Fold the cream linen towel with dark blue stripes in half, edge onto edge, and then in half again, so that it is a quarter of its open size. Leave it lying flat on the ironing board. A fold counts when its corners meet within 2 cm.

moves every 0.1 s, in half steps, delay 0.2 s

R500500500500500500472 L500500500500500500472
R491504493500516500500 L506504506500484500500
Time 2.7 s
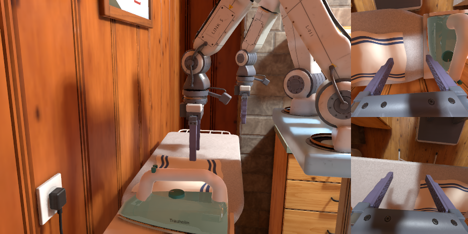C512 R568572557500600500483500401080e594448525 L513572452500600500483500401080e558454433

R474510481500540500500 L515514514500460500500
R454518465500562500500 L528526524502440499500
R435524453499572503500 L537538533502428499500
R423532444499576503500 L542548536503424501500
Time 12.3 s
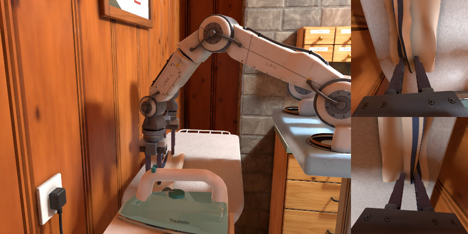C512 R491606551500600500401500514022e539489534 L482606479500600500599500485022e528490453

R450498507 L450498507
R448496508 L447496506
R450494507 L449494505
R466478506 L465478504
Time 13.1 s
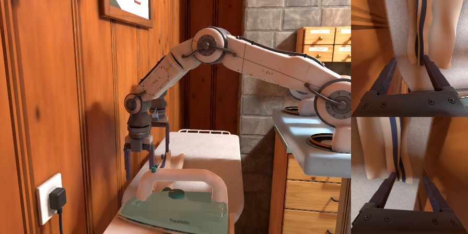C512 R480603553500600500401500514066e536495534 L470603480500600500599500485066e524497453

R532462495 L532462495
hold
hold
hold
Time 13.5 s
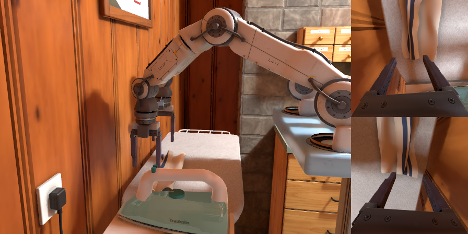C512 R486592552499600500401499514066e541484532 L476592480500600500599500485066e529486451

hold
R521510480500502500460 L508530504499500498483
R542520457500504500460 L515562505499502498500
R559526439500504500460 L517590507499502496500
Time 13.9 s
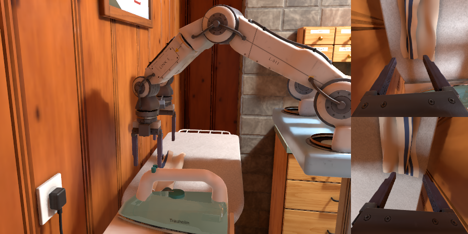C512 R486591552500600500401500514065e542483532 L477591479500600500599500485066e530485451

R563526438500502500474 L515594505499504496500
R547518454 L510574505
L505548502
L503526501
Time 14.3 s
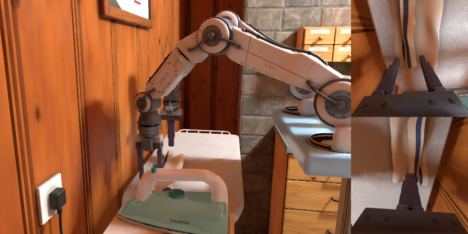C512 R495595543500600500401500516000e544479529 L479605480502600499599498484049e527492454

L500514500
L500508500
L500504500500500500507
L502504499
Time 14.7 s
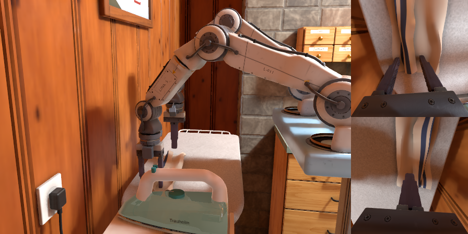C512 R497596541500600500401500516000e544478527 L480610481502600499599498483049e525496455

L506504498500500500512
L508504499
L510504499500500500507
R500500500 L514504497
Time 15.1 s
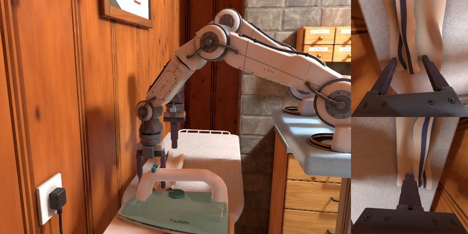C512 R497596541500600500401500516000e544478527 L480610481502600499599498483063e526496455

L512504498499500498507
L516504497
L514504497
hold
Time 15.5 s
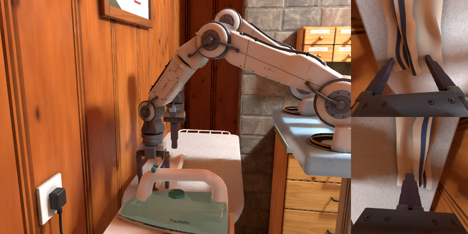C512 R497596541500600500401500516000e544478527 L481610480501600500599499483077e526495455

hold
hold
hold
R506528500 L504496501
R512554498 L505488507499500498490
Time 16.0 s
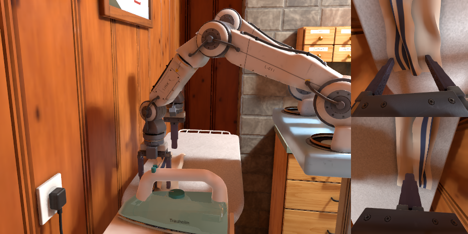C512 R497596541500600500401500516000e544478527 L483610480501600499599499483077e527494455

R510568499 L496486518500500500490
R498558501 L487488528500500500497
R480536503 L476494534
R463518504 L469498532500500500492
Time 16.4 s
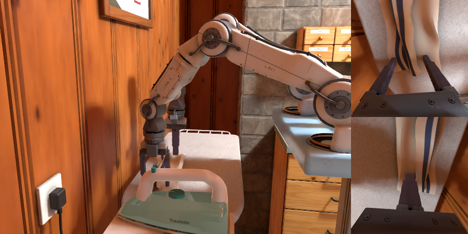C512 R499604541500600500401500516000e542481528 L483608482502600499599498483064e527493455

R453506506 L464498523
R450502507 L461498516502500499492
R448500508 L458500508
R446500509 L458500506500500500494
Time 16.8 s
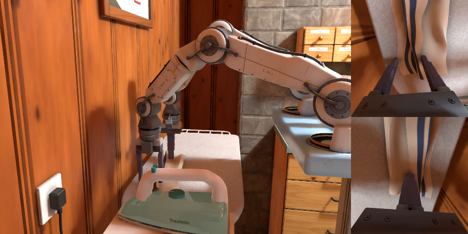C512 R493607542500600500401500516000e539487529 L478608487502600499599498483048e526498457

R446500509 L460500506
R448500508 L460498508
R456488507 L468488505
R468474505500502500540 L475474502
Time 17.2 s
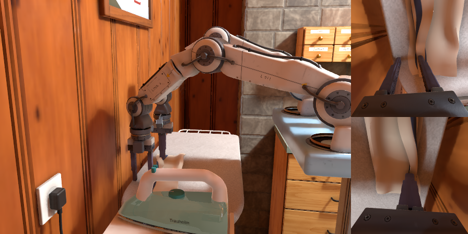C512 R484607543500600500401500516000e536492529 L471608488502600499599498483042e524504457

R486448509500502500540 L492446494
R506426511500500500540 L510426486
R528420513500500500518 L532420476
R545428514 L544430469
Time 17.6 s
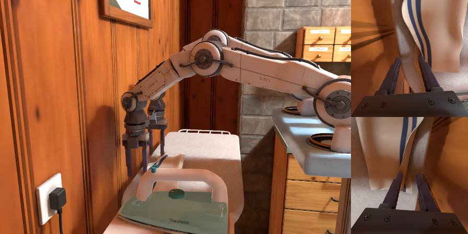C512 R479602544500600500401500517044e535494529 L467602488502600499599498483042e523506457

R539454509 L537454474
hold
L509492495
hold
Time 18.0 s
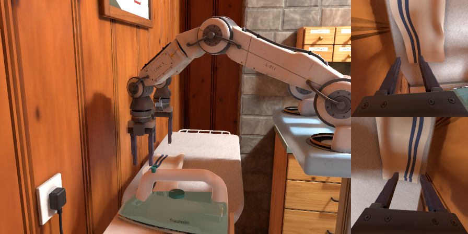C512 R485592546500600500401500517053e540484529 L473592484502600500599498483042e527492454

hold
hold
R493532511500500500460 L510476492500500500538
R488564521500500500460 L521452482
R486592526500500500460 L532420472
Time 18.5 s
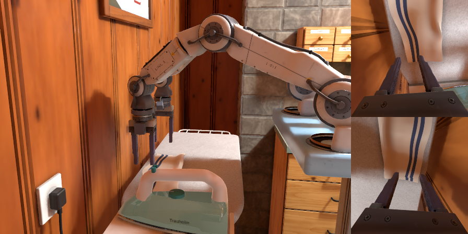C512 R486591546500600500401500517053e541483529 L474591484502600499599498483042e528490453

R489596523500500500484 L540402464
R493574515 L547388458
R496546508 L553386452
R499520503 L558392441
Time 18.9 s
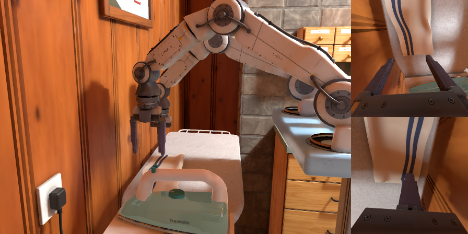C512 R484605550501600500401501517000e537492532 L479578479501600500599499483080e533480450

R501508502 L561402432
R500502506 L563416420
R502502512 L566428411
R502502516 L567440400
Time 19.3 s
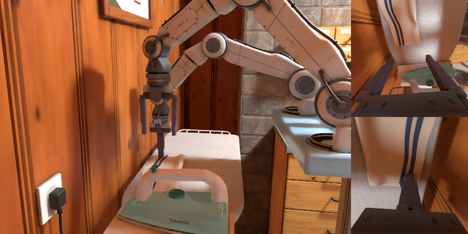C512 R483609551500600500401500517000e535497533 L488561469501600500599499483080e544465442

R502502518 L566450394
R503502520 L564462388
R503502520 L561470385
L557478380
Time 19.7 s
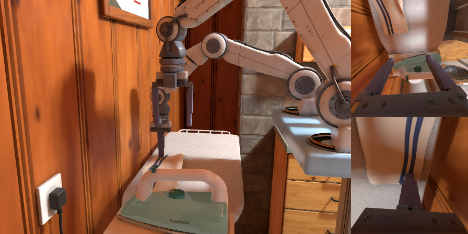C512 R483609553500600500401500517000e535497535 L499551453501600500599499483080e557454431

R501494508 L553484379
R501458504 L547490388
R501422502 L541492401
R500424500 L533494418
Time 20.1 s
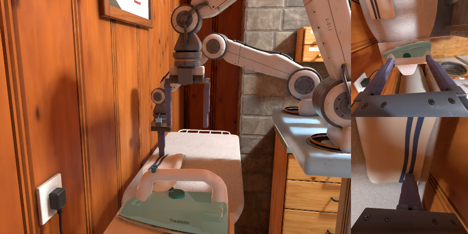C512 R484609555500600500401500517000e536497536 L508547433501600500599499483080e569449422

R500454500 L524496436
L514500461
R500496500
L504500492
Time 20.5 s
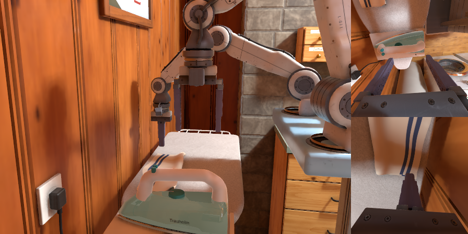C512 R484599556500600500401500517000e538491535 L513546420502600500599498483080e576447418

hold
hold
hold
R503486473500478500540
R505472443502458499540
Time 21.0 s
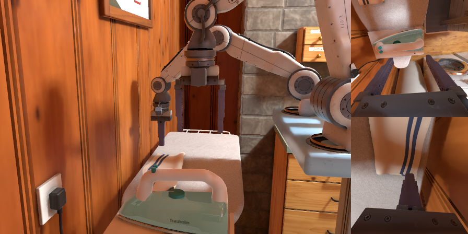C512 R484598556500600500401500517000e539490535 L514546418502600500599498483080e577447418

R507456404502440499540
R507450381501436497514
R507452364501434497500
R507460353501434497500
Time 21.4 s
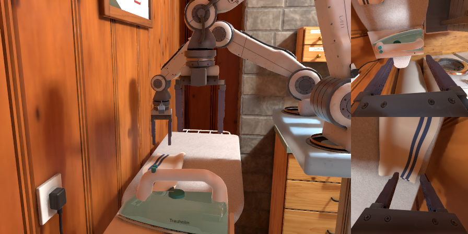C512 R484595548500600501400500498053e539486530 L514546418502600499599498483080e577447418

R504474348501432497500
R503488346501434497500
R500498345501434497500
R498506346499434498500
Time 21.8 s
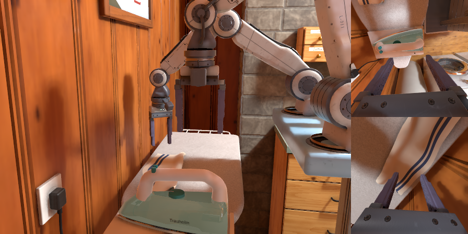C512 R485588525501600502408502461054e542479517 L513546418502600499599498483080e576447418

R497520348499434498500
R497534355499434498500
R496550374501434497500
R496562398501434497500
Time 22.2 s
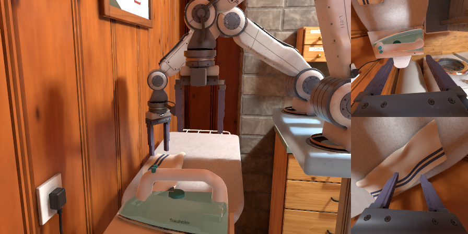C512 R484588499501600503429503430054e541479503 L513546418502600499599498483080e576447418

R496564427501434497500
R495558451499436498500
R497538473499454498500
R500520487
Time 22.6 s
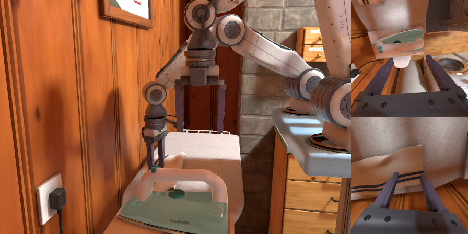C512 R484598481502600505460505408054e538487492 L513546418502600499599498483080e577447418

hold
hold
R500500500
hold
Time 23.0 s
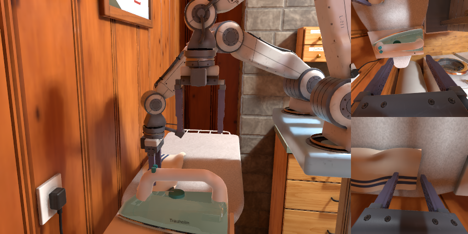C512 R483602478502600505479505402054e536491489 L513546418502600499599498483080e577447418

R499510503
R499526503498498501500
R499538503
R499538503
R501530502
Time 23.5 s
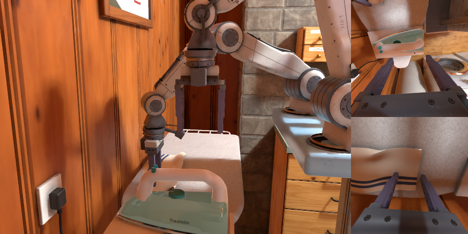C512 R483604478501600505480505402054e536492489 L514546418502600499599498483080e577447418

R498522501
R500514500
hold
R501506504502500499491
